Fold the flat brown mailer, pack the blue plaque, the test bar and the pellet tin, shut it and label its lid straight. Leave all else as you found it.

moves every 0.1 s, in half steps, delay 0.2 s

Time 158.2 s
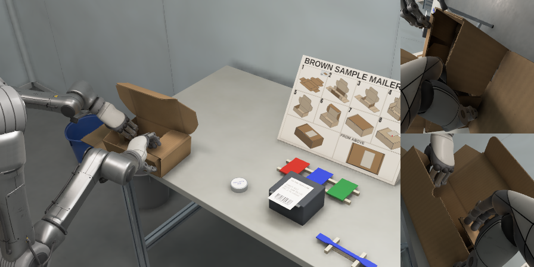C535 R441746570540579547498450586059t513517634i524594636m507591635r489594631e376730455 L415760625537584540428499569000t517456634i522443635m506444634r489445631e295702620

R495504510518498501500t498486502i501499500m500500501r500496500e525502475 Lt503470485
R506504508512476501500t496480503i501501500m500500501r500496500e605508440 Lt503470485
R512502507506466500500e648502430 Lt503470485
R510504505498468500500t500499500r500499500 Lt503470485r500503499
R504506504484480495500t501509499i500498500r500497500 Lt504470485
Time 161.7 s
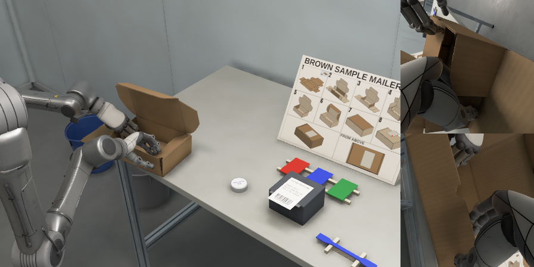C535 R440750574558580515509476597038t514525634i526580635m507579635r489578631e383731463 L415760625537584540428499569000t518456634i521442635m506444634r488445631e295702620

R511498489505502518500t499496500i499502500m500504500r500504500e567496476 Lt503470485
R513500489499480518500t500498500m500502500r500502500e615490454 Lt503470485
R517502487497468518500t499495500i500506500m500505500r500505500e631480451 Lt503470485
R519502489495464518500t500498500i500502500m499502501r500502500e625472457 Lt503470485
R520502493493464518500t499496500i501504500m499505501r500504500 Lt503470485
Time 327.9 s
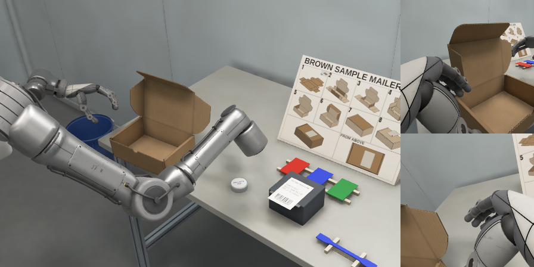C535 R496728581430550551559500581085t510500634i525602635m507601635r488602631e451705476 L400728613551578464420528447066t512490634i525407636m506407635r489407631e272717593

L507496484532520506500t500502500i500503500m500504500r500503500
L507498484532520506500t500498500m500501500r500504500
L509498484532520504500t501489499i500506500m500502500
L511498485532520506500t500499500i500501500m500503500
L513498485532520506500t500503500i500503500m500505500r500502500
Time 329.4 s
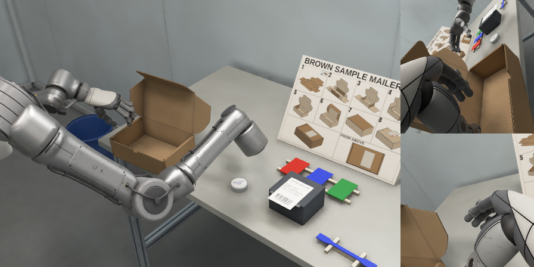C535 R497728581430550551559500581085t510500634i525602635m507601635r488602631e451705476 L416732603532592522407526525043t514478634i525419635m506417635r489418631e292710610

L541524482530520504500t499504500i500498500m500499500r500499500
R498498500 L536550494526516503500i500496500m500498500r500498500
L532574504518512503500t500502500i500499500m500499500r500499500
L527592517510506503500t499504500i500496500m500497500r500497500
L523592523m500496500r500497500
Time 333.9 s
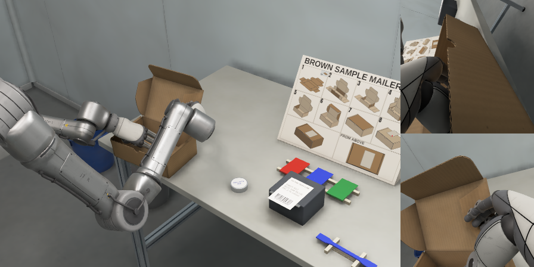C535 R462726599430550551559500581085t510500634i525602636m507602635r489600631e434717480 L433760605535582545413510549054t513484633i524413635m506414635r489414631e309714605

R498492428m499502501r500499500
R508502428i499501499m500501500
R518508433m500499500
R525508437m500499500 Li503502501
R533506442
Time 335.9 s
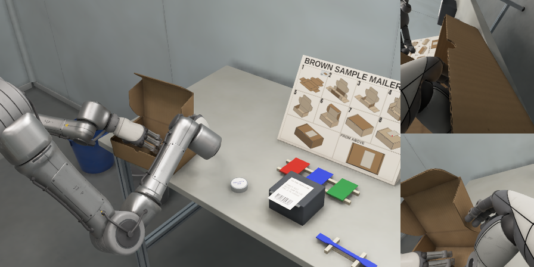C535 R464726579429550550558500582085t510500634i524602635m506602636r489603631e434718463 L433760605534582545413509549054t513484634i525414635m506414635r489414631e309714605

R495500562
R503504560i501501500
R511512559500500498500
R513516555
R508512536
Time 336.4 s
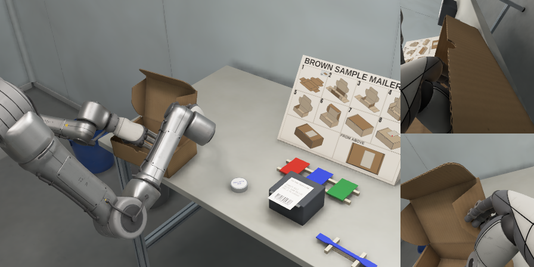C535 R461725594429549550558500582085t510500634i525602636m506601636r489603631e434718476 L433760605535582545413510549054t513484634i525414635m506414635r489414631e309714605

R501504510
R492492472r499506500
R483482439r499507499
R486486417r499506499
R497494412r500502500
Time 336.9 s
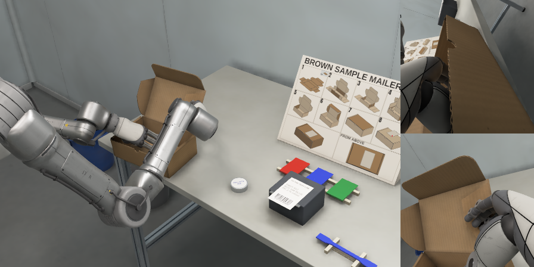C535 R462726599429550550558500582085t510500634i525602635m506602636r489599632e435716481 L433760605535582545413510549054t513484634i525414636m506414635r489414631e309714605

R517502415r500499500 Li501503500
R536504420r500498500
R548506422e515488451
R550504431
R532502456
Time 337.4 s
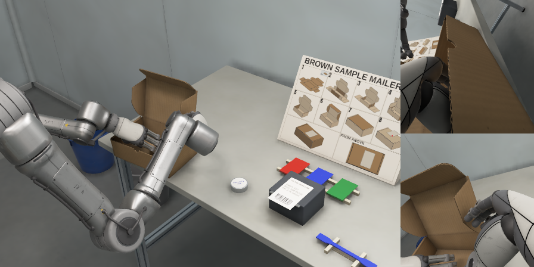C535 R464725579430550550558499582085t510500634i525602635m506602636r488603631e434718463 L433760605535582545413510549053t513484634i525414636m506414635r489414631e309714605

hold
hold
hold
hold
L501516512498500502500
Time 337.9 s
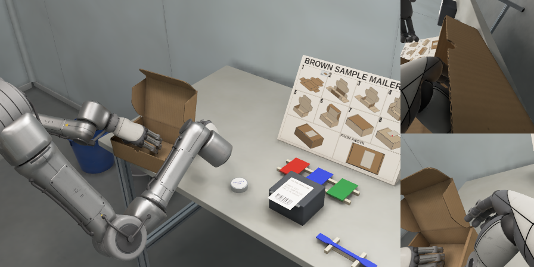C535 R471726569429550550558500582085t510500634i525602635m506602636r488603631e436716457 L433760605535582545413509549054t513484634i525414635m506414635r489414631e309713605

L509512523498502502500
L514512531500504502500i502502500
L514514531500506502500
L512514529500506502500i501501500
L513514527500506502500i501500501
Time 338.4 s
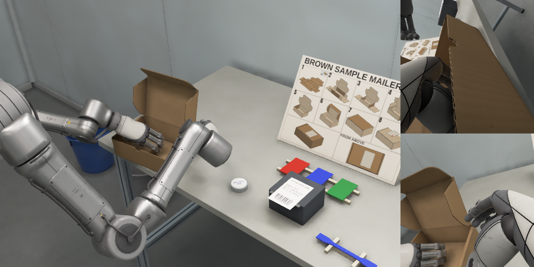C535 R471726569429550550557500582085t510500634i525602635m506602636r488603631e436716457 L435760607535583544414510551053t513484634i525416635m506414635r489414631e311711608

L515516527500508502500i500499501
L515516527500508502500
L515516527502506502500
L511508523500506502500i501498500
L498470508500504502500
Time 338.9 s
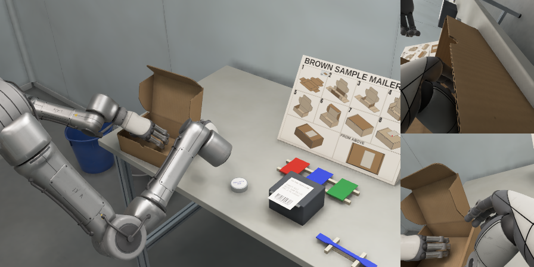C535 R471726569429550550557500582085t510500634i525602635m506602636r488603631e436716457 L440760612539583541418510557052t513484634i525416635m506414635r489414631e316705614

L484428493i501498500
L475396477i499499500
L463392474498498500500i499500500
L445404487494490502500
L424422506488480505500t500501500
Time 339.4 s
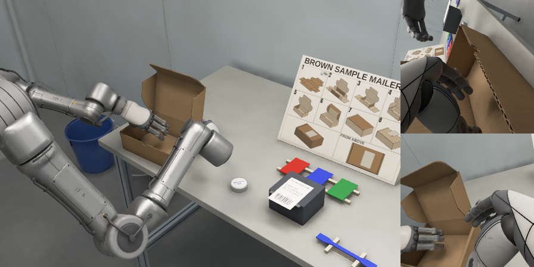C535 R472726569429550550557500582085t510500634i525602635m506602636r488603631e436716457 L439749613539583540420509559053t513484634i526414635m506414635r489414631e314699621

L407442523484472507500
L400456533482468507500
R498498500 L404466539481466509500
L409474545481466509500
L419484554481466509500
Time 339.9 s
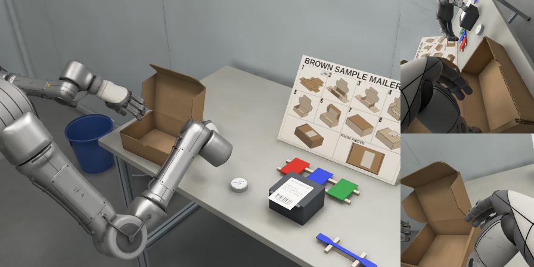C535 R471726569429550550557500582085t510500634i525602635m506602636r488603631e436716457 L417730616528589536409512540054t513484634i525414635m506414635r489414631e294694627

L425494560481466509500
L429500562481464509500
L428502564481464509500
L429502562481466509500
L431500562482466507500
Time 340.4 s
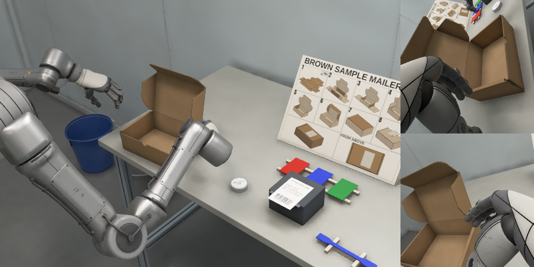C535 R471726569429550550557500582085t510500634i525602635m506602636r488603631e436716457 L399727628513595528401510512054t513484634i525414635m506414635r489414631e281690627

L429498562482466507500
L429498562481466509500
L428498564481466509500
L428500564481466509500
L428500566481466509500
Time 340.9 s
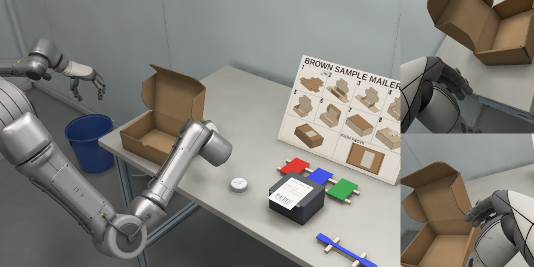C535 R471726569429550550557500582085t510500634i525602635m506602636r488603631e436716457 L380728644500599513402502481054t513484634i525414635m506414635r489414631e267683628

L433498560482468507500
L458498538490478503500
L483498513
hold
hold
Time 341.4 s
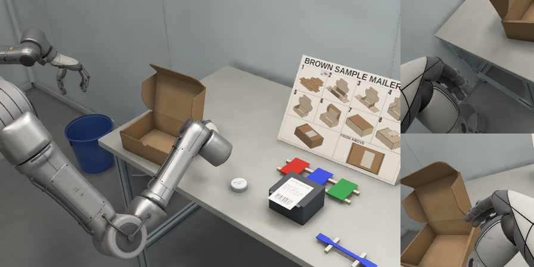C535 R471726569429550550557500582085t510500634i525602635m506602636r488603631e436716457 L363728659493600496411492456054t513484634i525414635m506414635r489414631e258675628

hold
hold
L498498498
hold
L498496498
hold
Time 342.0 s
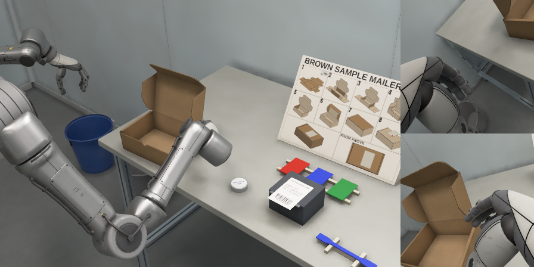C535 R471726569429550550557500582085t510500634i525602635m506602636r488603631e436716457 L363728659493600496411492455054t513484634i525414635m506414635r489414631e258675628

hold
hold
B501496500
B504485500
B509470500
L508496492500500502500 B514457499
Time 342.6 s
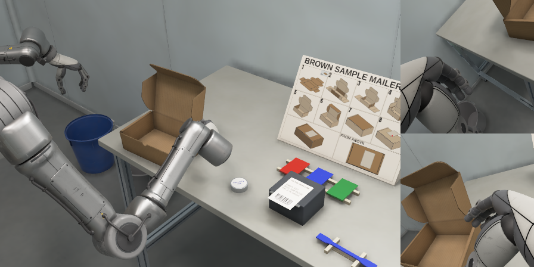C535 R472726569429550550557500582085t510500634i525602635m506602636r488603631e436716457 L364728659493600496411492455054t513484634i525414635m506414635r489414631e259675628

B517448499
B518445499
B516449500
B513458500
B509471500
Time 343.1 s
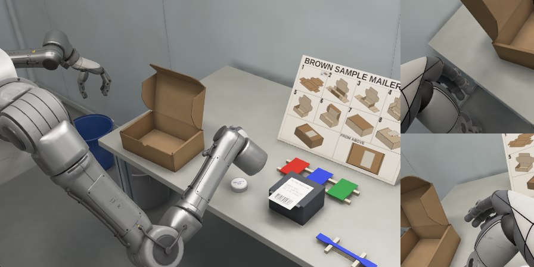C535 R498726556429550550558500582085t510500634i525602635m506602636r488603631e462716444 L390728646492600496411491455054t513484634i525414635m506414635r489414631e285675616

hold
hold
hold
hold
hold
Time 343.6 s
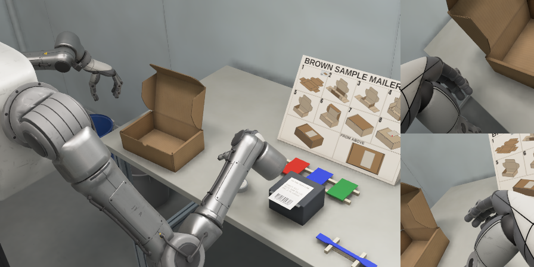C535 R504726553429550550558500582085t510500634i525602635m506602636r488603631e468716441 L396728643492600496411491455054t513484634i525414635m506414635r489414631e291674612

hold
hold
hold
hold
hold
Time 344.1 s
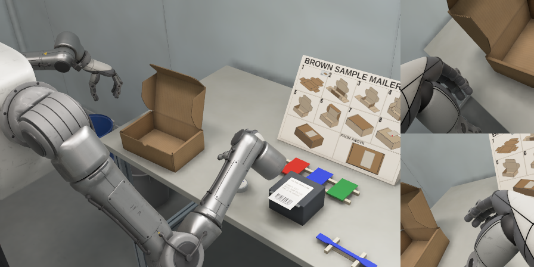C535 R504726553429550550558500582085t510500634i525602635m506602636r488603631e468716441 L396728643492600496411491455054t513484634i525414635m506414635r489414631e292674613

hold
R530502498491502489500t500499500i500501500m500501500r500501500
R560504497481504477500t500498500i500502500m500503500r500502500
R576504498478506471500
R576506500478506471500t500498500i500502500m500502500r500502500
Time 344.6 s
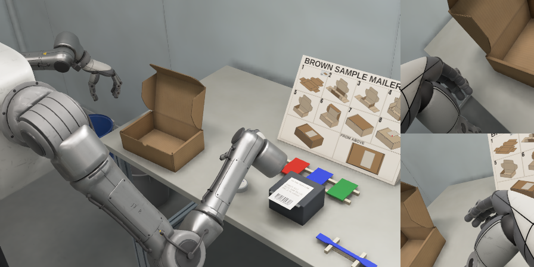C535 R508726553432555548558500581086t510500634i525602635m506602636r488604631e470715441 L396728643492600496411491455054t513484634i525414635m506414635r489414631e291674613

R576506500475506473500m500501500
R574506502476506471500t500498500i500502500m500502500r500502500
R574506502476506471500
R572506502478504471500t500498500i500502500m500502500r500502500
R574506500478506471500
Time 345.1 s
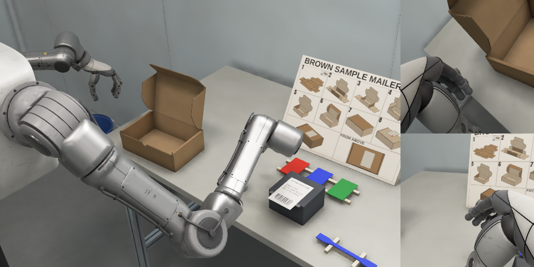C535 R529730553451579537563502578093t510497634i525606635m506606636r488606631e482706446 L396728643492600496411491455054t513484634i525414635m506414635r489414631e291674613

R574506500478506469500t500498500i500502500m500502500r500502500
R574506502476506469500
R574506502476506471500t500498500i500502500m500502500r500502500
R574506502476506471500m500502500
R576510502476506469500t500498500i500502500m500503500r500502500
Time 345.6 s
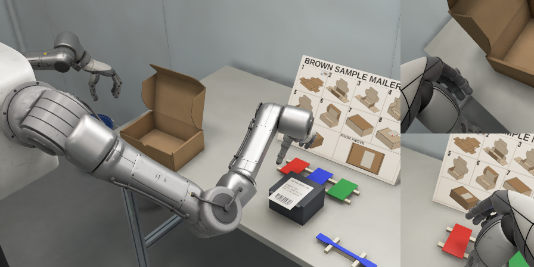C535 R549733553474594520566502575098t509494634i525609635m506608636r488609631e491698454 L396728643492600496411491455054t513484634i525414635m506414635r489414631e291674613

R574510502478504469500
R568510502479504473500
R542506498485504481500
R514502499
hold
